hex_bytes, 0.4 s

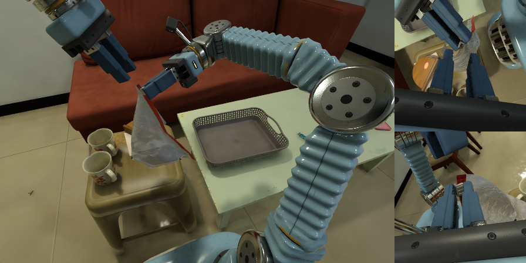R -109 233 361, -74 27 -61, -50 38 78, 13. L -148 181 355, 43 90 10, -20 20 -96, 22. Camera 1061, 0 71 71, 100 0 0

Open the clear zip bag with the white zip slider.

800800800800800800FEB7947EE93980397F7FED68
